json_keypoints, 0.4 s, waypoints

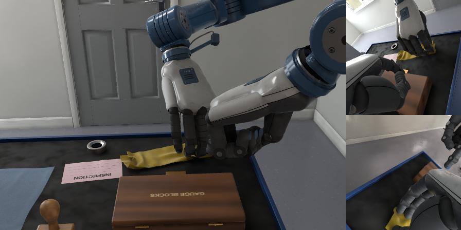R 629 106 25, -2 -5 -100, -29 96 -4, 26, tips 21 43 177, 30 90 178, 6 90 178, -18 91 172, -40 93 155. L 573 361 117, 0 0 -100, -74 67 0, 0, tips 47 -111 134, 41 -156 173, 8 -57 90, -14 -54 83, -31 -53 77. Camera 702 853 453, -1 -90 -43, -100 3 -2
{"right": {"points": [632.3, 111.6, 145.0, 636.2, 84.0, 26.0, 622.7, 127.8, 24.3], "thumb": [21.3, 43.0, 176.8], "index": [29.8, 89.9, 178.0], "middle": [5.8, 90.4, 177.6], "ring": [-18.2, 90.7, 172.4], "little": [-39.5, 93.2, 155.2]}, "left": {"points": [573.2, 361.1, 236.5, 565.3, 368.0, 116.6, 580.1, 354.5, 116.5], "thumb": [46.6, -111.1, 133.8], "index": [41.0, -155.7, 172.6], "middle": [7.5, -57.4, 90.3], "ring": [-14.2, -53.6, 83.2], "little": [-31.0, -53.1, 77.2]}}

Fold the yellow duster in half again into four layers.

{"right": {"points": [632.1, 111.7, 138.2, 636.2, 84.1, 19.2, 622.8, 128.1, 17.4], "thumb": [21.5, 43.5, 176.8], "index": [29.8, 90.8, 178.6], "middle": [5.9, 90.6, 177.6], "ring": [-18.2, 90.3, 172.4], "little": [-39.5, 93.3, 155.2]}, "left": {"points": [573.1, 361.3, 236.4, 565.3, 368.2, 116.4, 580.0, 354.7, 116.4], "thumb": [46.5, -111.1, 133.8], "index": [41.0, -155.9, 172.6], "middle": [7.6, -57.4, 90.2], "ring": [-13.7, -53.9, 83.0], "little": [-31.2, -53.1, 77.1]}}
